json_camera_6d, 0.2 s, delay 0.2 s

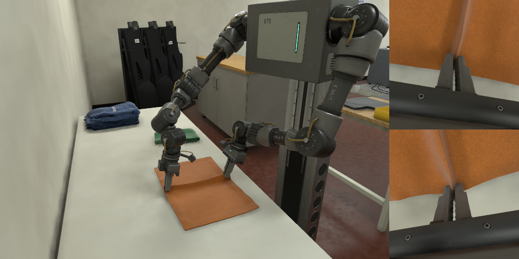R -110 230 1096, -14 95 28, 34 31 -89, 6. L 137 193 1178, -32 92 20, -34 -31 89, 6. Base. Camera 1446, -2 -93 -36
{"right": {"position": [-0.110, 0.230, 1.096], "rotation": [0.930, 0.027, 0.368, 0.341, 0.313, -0.886], "gripper": 0.006}, "left": {"position": [0.137, 0.193, 1.178], "rotation": [-0.883, -0.219, -0.416, -0.340, -0.314, 0.887], "gripper": 0.006}, "base": [0.000, 0.000, 0.000]}

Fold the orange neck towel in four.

{"right": {"position": [-0.121, 0.181, 1.071], "rotation": [0.952, 0.047, 0.303, 0.279, 0.273, -0.921], "gripper": 0.007}, "left": {"position": [0.134, 0.152, 1.139], "rotation": [-0.904, -0.243, -0.351, -0.284, -0.271, 0.920], "gripper": 0.007}, "base": [0.000, 0.000, 0.000]}
